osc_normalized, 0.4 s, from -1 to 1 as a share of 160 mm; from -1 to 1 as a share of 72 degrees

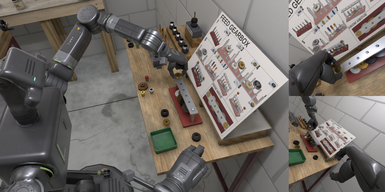R 518 -189 166, 37 34 -86, 64 58 50, 51, tips 15 14 124, 23 79 126, 6 79 125, -10 40 66, -21 39 59. L 589 250 108, -1 1 -100, -100 -7 0, 12, tips 16 -28 124, 15 -66 125, 7 -44 65, -10 -41 58, -21 -40 52. Base. Camera 404 -448 782, 2 67 -74, 98 -14 -10

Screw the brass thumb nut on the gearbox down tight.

[0.000, 0.000, 0.000, 0.000, 0.000, 0.000, -0.05, 0.000, 0.000, 0.000, 0.000, 0.000, 0.000, 0.000, 0.000, 0.000, 0.000, 0.000, 0.000, 0.000, 0.000, 0.000, 0.000, 0.000, 0.000, -0.002, -0.001, -0.508, 1.00, 0.001, -0.007, 0.000, 0.001, 0.006, 0.000, 0.000, -0.006, -0.003, -0.006, -0.005, -0.002, -0.002, -0.007, -0.006, 0.000, 0.000, 0.000]
